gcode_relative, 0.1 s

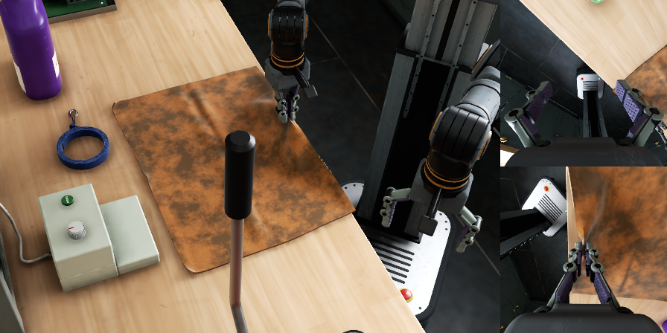R 311 -248 79, -3 5 -100, 74 -67 -6, 4. L 599 84 205, 0 0 -100, 0 -100 0, 106. Camera 1313 57 1103, -61 -23 -75, -39 92 3

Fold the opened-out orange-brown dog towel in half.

T1 G91 G1 X12.6 Y-12.2 Z13.8 A0.0 B0.0 C0.0 S0.0
T2 G91 G1 X0.3 Y-0.7 Z-0.1
